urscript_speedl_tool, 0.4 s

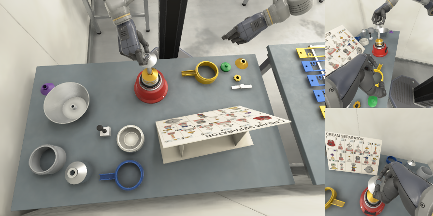R -42 526 376, 47 88 -2, -4 0 -100, 11, tips 17 28 107, 18 64 109, 6 45 63, -10 43 56, -22 42 51. L 288 568 531, -36 85 40, 76 1 66, 32, tips 16 -14 108, 16 -79 109, 6 -43 74, -10 -41 66, -22 -39 60. Base. Camera 791, 2 94 33, 100 -2 0

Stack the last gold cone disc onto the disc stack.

speedl(in_tool([-0.016, -0.007, 0.057, -0.15, 0.00, 0.28]), a=5) # right
rq_move(255) # right
set_thumb([0.000, 0.000, 0.000]) # right
set_index([0.000, 0.000, 0.000]) # right
set_middle([0.000, 0.000, 0.000]) # right
set_ring([0.000, 0.000, 0.000]) # right
set_little([0.000, 0.000, 0.000]) # right
speedl(in_tool([-0.181, 0.132, 0.083, -0.05, -0.07, 0.09]), a=5) # left
rq_move(170) # left
set_thumb([0.000, 0.000, 0.000]) # left
set_index([0.000, 0.000, 0.000]) # left
set_middle([0.000, 0.000, 0.000]) # left
set_ring([0.000, 0.000, 0.000]) # left
set_little([0.000, 0.000, 0.000]) # left
set_base([0.000, 0.000, 0.000])
